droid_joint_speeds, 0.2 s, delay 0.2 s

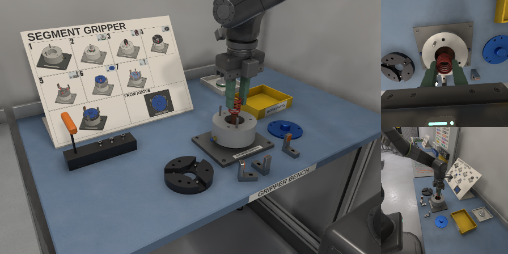R joints -24 25 96 0 59 24, 471 108 127, 0 0 -100, -1 -100 0, 29. Torso joints 438. Base. Camera -38 579 459, 72 -48 -51, -55 -84 1

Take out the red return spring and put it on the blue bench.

[0.00, -0.01, 0.00, 0.00, 0.01, 0.00, 0.99, 0.000, 0.000, 0.000, 0.00]
